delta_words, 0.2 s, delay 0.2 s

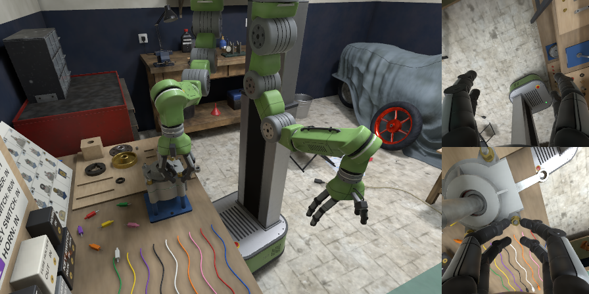R -134 483 621, 0 100 0, 100 0 5, 16, tips 19 -16 147, 18 16 146, -18 15 146, -18 -15 147. L 340 576 535, 0 100 0, -100 0 -3, 126, tips 18 74 147, 18 -74 147, -18 -74 147, -18 74 147. Base. Camera 645, 0 52 85, 100 1 0

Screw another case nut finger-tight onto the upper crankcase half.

R right 13 down 1 away 8 ccw 50 open 1t500500500i500500500m500500500r500500500 L right 0 B500500500
